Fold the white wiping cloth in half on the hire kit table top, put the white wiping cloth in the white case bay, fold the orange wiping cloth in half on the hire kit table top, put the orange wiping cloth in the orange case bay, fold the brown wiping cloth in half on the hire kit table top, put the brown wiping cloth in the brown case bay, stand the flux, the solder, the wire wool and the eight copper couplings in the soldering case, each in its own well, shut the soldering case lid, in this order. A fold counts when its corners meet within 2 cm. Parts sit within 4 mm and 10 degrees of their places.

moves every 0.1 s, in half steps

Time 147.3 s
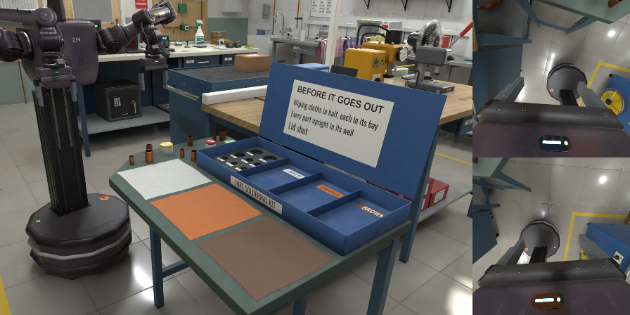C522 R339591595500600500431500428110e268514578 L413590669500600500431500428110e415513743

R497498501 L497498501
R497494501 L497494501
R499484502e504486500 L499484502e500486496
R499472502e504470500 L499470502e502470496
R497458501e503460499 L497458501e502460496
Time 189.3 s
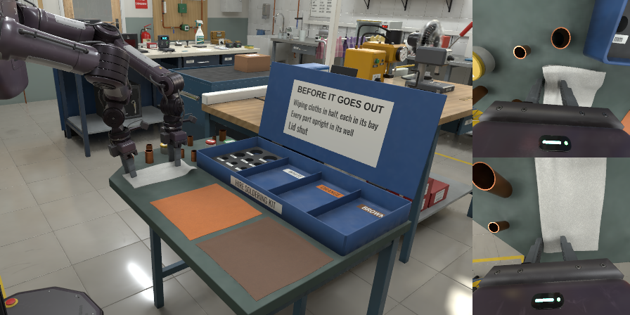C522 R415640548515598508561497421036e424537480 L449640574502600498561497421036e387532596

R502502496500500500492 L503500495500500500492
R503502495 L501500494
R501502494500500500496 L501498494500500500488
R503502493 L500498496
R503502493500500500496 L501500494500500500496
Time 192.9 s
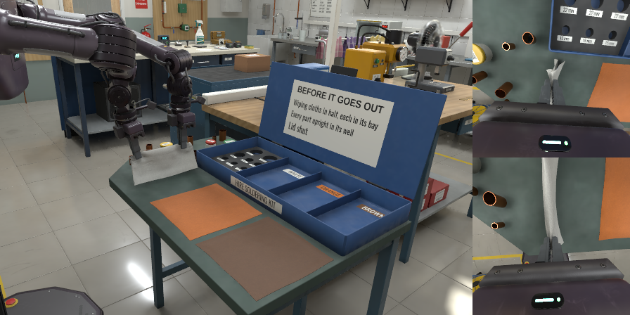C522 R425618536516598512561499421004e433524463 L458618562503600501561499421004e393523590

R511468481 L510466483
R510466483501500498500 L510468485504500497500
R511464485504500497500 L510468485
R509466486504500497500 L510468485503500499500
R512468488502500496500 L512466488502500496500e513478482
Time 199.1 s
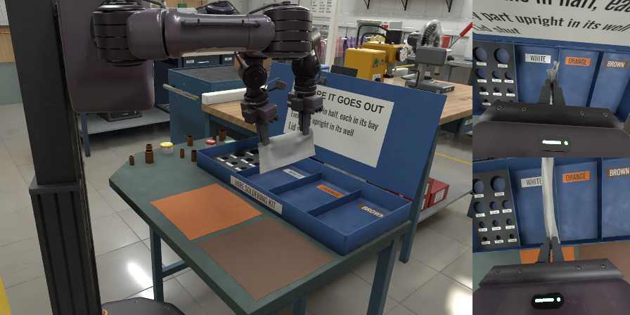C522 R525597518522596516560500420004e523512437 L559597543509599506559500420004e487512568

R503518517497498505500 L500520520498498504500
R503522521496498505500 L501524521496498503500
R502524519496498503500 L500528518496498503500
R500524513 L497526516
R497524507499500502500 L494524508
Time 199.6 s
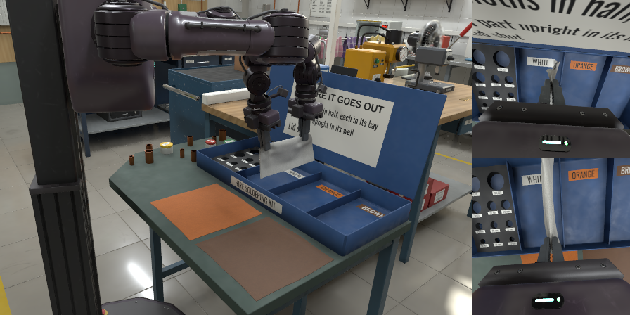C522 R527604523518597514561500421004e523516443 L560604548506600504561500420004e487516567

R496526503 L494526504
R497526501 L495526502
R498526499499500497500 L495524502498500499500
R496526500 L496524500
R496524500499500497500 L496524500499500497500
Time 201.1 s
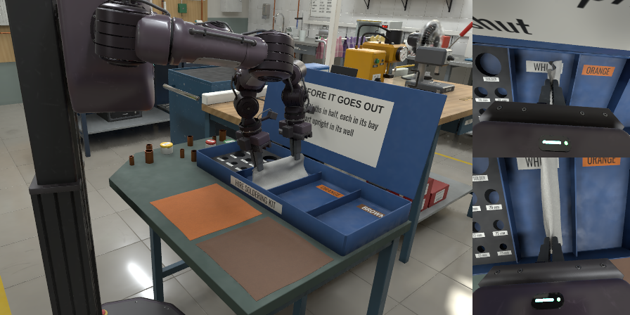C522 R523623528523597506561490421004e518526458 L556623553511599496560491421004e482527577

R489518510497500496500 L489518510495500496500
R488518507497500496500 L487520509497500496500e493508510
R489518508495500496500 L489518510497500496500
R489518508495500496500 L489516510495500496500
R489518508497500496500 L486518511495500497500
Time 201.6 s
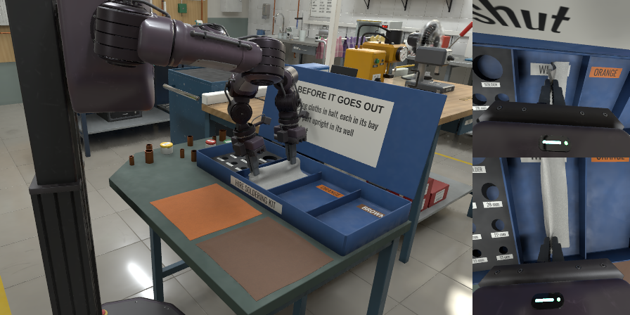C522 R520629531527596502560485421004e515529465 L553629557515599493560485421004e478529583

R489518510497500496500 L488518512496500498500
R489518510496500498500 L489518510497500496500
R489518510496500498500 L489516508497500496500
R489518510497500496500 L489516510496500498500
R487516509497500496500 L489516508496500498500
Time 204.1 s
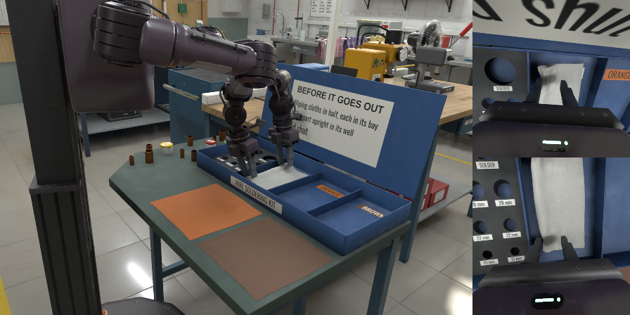C522 R516632537525597504560488421039e512532470 L549632562513599494560487421037e475530586

R500472496508500506500 L499472497508498506503
R501470494508500506500 L500468496508500506500
R501468494506500505504 L499468493508500506506e520478476
R501468494507500503500 L501466494506500505500
R503466493505500503503 L502464492505500504509
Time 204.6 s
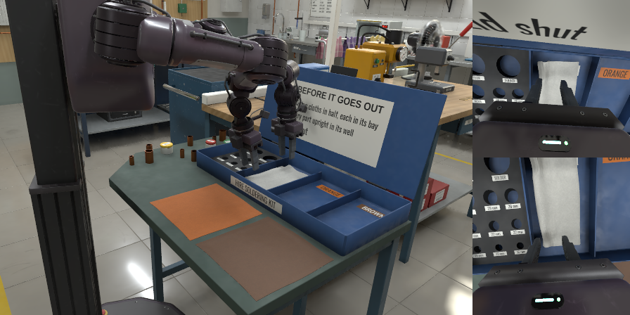C522 R517623536521597511561496421046e516528462 L550623562508600501561496421037e479525583

R505464489503500504500 L505462489503500504500
R505460489503500504500e511474481 L506460487504502502512
R509458486504500502500 L507456486504500502500
R508458484504500502504 L505458485504500502511
R507466486 L504466486
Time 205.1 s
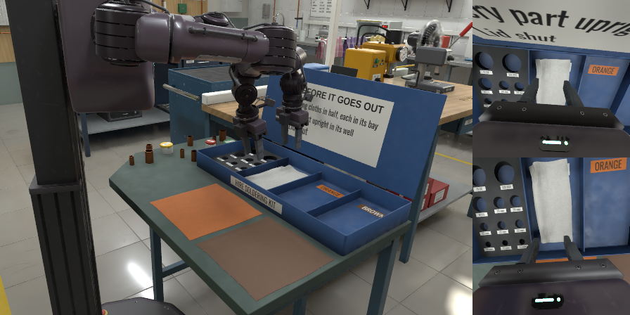C522 R519613533519597514561500420050e520522456 L552613558506600504561499420050e481520580

R503476488 L503476488
R500486496 L501486494
hold
hold
hold
hold
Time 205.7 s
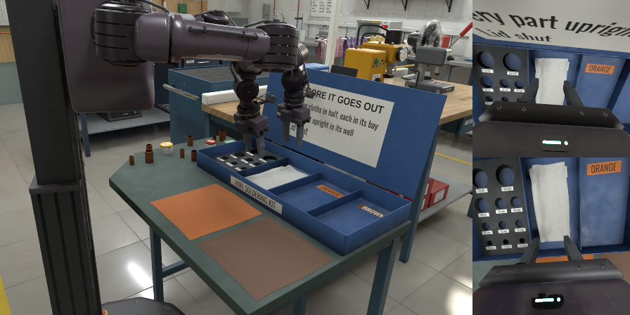C522 R519610533518597514561500421050e520520454 L553610557506600504561499420050e482518579

hold
L497498496
R497500496
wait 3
B497499500
B490495500
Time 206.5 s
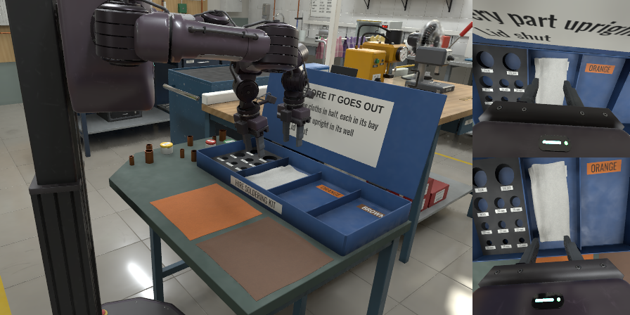C522 R519611532518597514561500421050e520521454 L553611557506600504561499420050e481518578

B479490500
L494494493502500501500 B468485500
L491492491 B458481500
B450478500
B446476499
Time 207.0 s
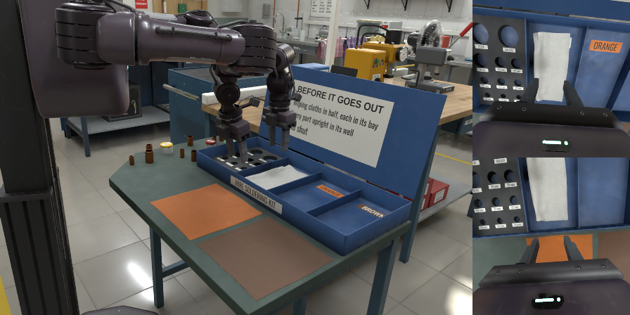C522 R503610518518597514561500421050e504520440 L537610543505600504561500420050e466518565

B443474499
B443474500
B445475500
B449477500
B455480500
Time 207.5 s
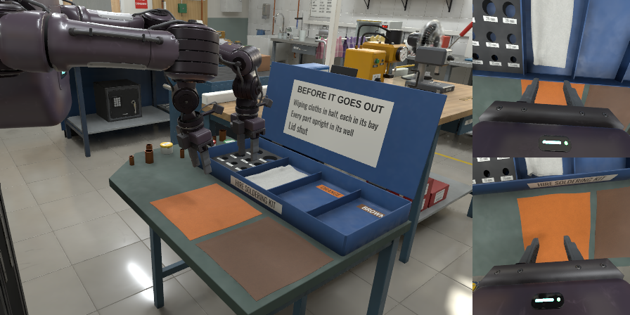C522 R478610496519597514561500420050e479521418 L511610521506600504560500420050e441519542

B463483500
B473487500
B483492500
hold
R501500503
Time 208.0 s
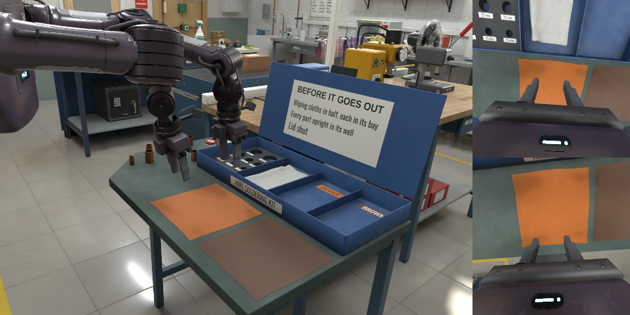C522 R467610486519597514561500420050e468521409 L500610511506600504560500420050e430519532

hold
hold
hold
hold
hold
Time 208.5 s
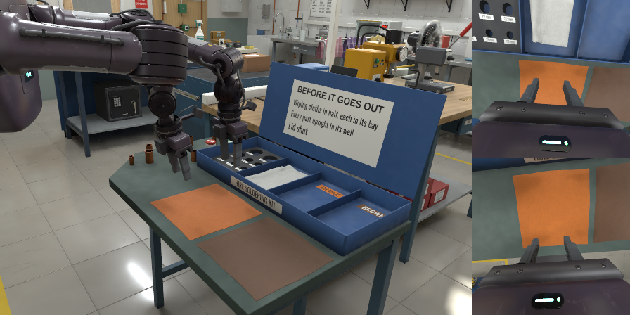C522 R467610487519597514561500420050e468521409 L500610512506600504560500420050e430518533

hold
hold
hold
R495514496 L495512496
R494532490 L493530492
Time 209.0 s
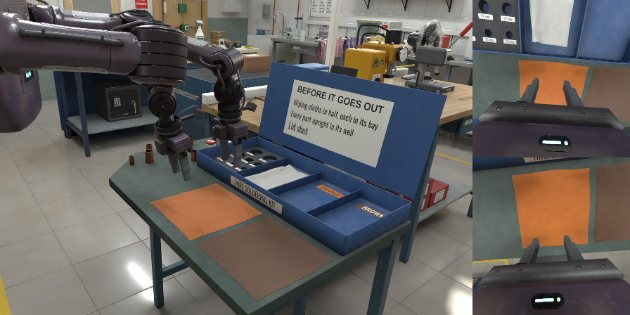C522 R467612487518597514561500420050e468521409 L501612512506600504560500420050e430519532

R493548488 L491548491
R493560486 L494560490
R493560486 L494560490
R493554486 L492556489
R493548488e496522500 L493548492
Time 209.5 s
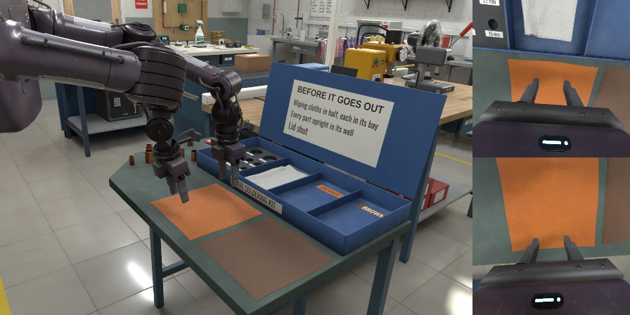C522 R466627484518597514561500420050e467530408 L499627509505600504560500420050e431528529

R493542492e495520502 L496542494
R495534497e494520504 L496534494
R497528496e496514505 L494528495
R497524496 L495522497
R498518499 L496518498
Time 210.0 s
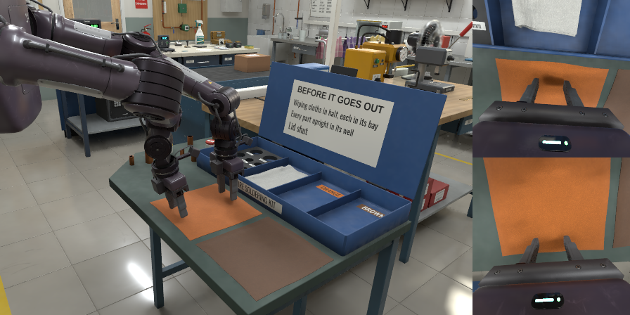C522 R465637483518597514561500420050e466534409 L499637508505600504560500420050e431534525

R500512500 L498510499
R500506500 L499506497
hold
hold
hold
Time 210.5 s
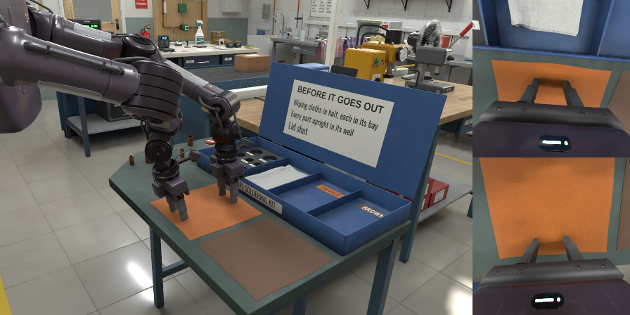C522 R465639483518597514561500420050e465536409 L499639508505600504560500420050e431535524

R498498499499500502500
hold
R498502499 L496500498
R498504499 L496502498
R498504499 L496504498
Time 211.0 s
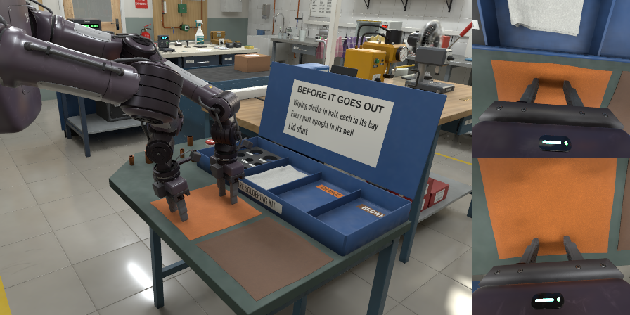C522 R465640483518598513561500420050e465536409 L499640508505600504560500420050e431535524

R499502497 L496504498
R501504498 L498504499
L498504499
hold
L498506499
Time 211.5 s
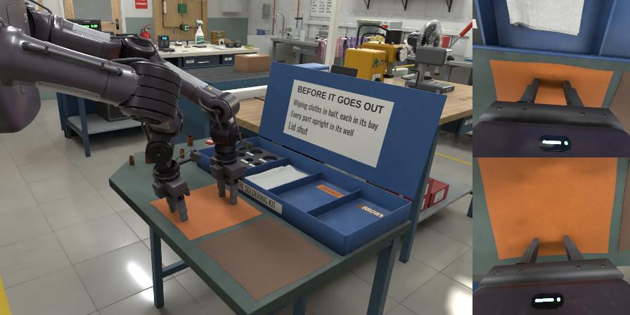C522 R465640483518598514561500420050e465536409 L499640508505600504560500420050e431536523

hold
hold
R501504498500500500495 L497504501500500500496
hold
hold
hold
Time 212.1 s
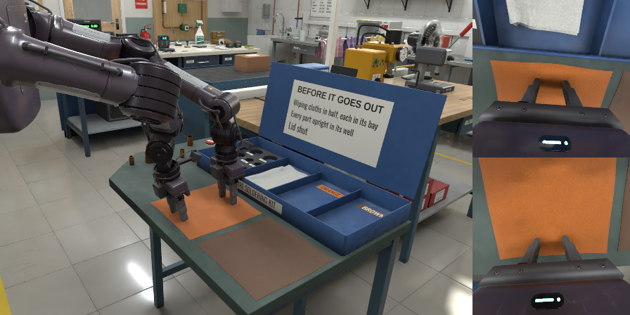C522 R465640483517598514561500420046e465536409 L499640508505600504560500420046e432536522

L497504501500500500497
hold
R498504499501500498495 L497504501501500498497
hold
hold
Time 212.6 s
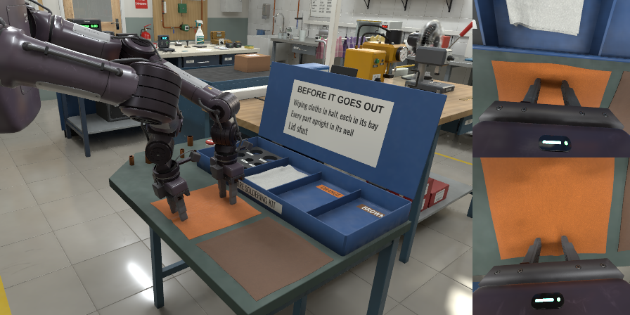C522 R465640483518597514561500421041e465536409 L499640508506600504560500420042e431536523

R499504497
R499504497500500500495 L498504499500500500495
hold
L496504500500500500497
hold
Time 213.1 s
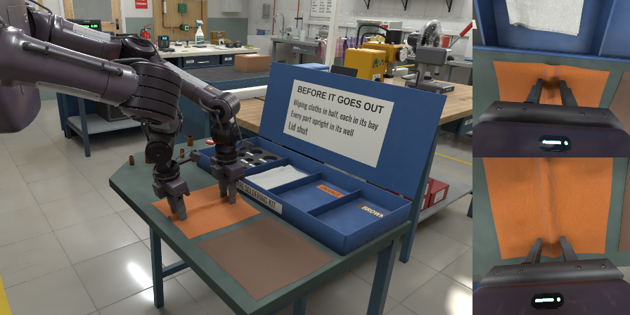C522 R465640483518597514561500421037e465536409 L499640508505600504560500420035e432536522

R499504497500500500495 L497504501500500500497
hold
hold
hold
R499506497499500502495 L496504500501498498495
hold
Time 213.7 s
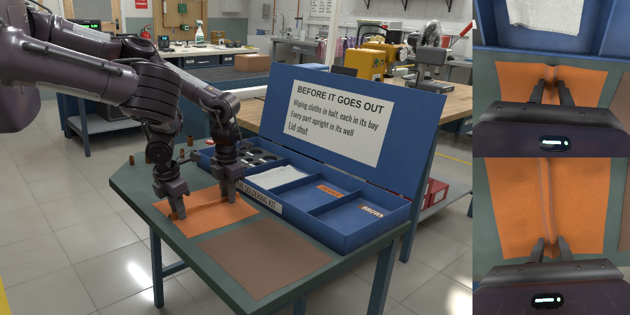C522 R465640483518597514561500421028e465536409 L499640508506600504561500421028e431536523

R498504499 L496504500500500500500
hold
R499504497500500500495 L496504498500500500495
hold
hold
